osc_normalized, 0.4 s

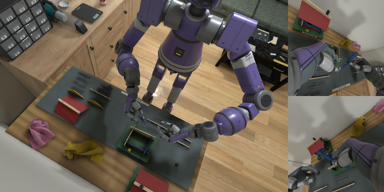R 454 -13 183, 21 87 -45, 85 -39 -36, 0, tips 15 39 124, 25 52 126, 6 54 125, -10 42 56. L 440 89 190, -27 -92 -30, -86 9 50, 12, tips 15 -33 124, 23 -60 125, 6 -60 125, -10 -41 63. Base. Camera 739 54 970, -46 -13 -88, -45 89 11

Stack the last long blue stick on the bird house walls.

[0.261, 0.085, -0.092, -0.682, -0.102, 0.325, 1.00, 0.006, 0.005, -0.004, 0.000, 0.000, 0.000, 0.000, 0.000, 0.000, 0.000, 0.006, -0.005, -0.139, 0.306, -0.282, 0.661, -0.324, -0.103, 0.74, 0.000, 0.000, 0.000, 0.000, 0.000, 0.000, 0.000, 0.000, 0.000, 0.000, 0.001, 0.007, 0.000, 0.000, 0.000]
